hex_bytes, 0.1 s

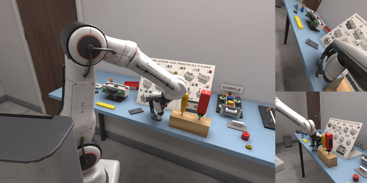R 105 554 781, -1 100 7, -26 -7 96, 12, tips 24 42 154, 25 88 156, 9 62 95, -14 59 83, -31 57 75. Base. Camera 1391, 1 46 89, 100 -2 0

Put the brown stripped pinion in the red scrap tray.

800800800800800800EA080080080080080080080080C8128008008007F48057F4800800800
